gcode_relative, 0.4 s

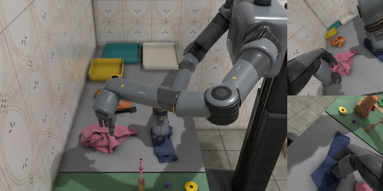R 390 147 849, 1 -50 -87, -1 87 -50, 2, tips 18 36 123, 24 55 125, 6 55 125, -13 48 121. L 592 301 1003, 0 -1 -100, -34 94 -1, 36, tips 17 -21 123, 26 -73 125, 6 -73 125, -15 -73 121. Base. Camera 380 1099 1734, 8 -81 -58, -99 -10 0

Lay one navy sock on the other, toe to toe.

T1 G91 G1 X0.2 Y2.1 Z1.5 A0.0 B0.2 C0.2 S0.0
T1 M100 (thumb) 0.0 -1.0 0.5
T1 M100 (index) 0.0 0.9 0.5
T2 G91 G1 X0.0 Y0.0 Z0.0 A0.0 B0.0 C0.0 S35.6
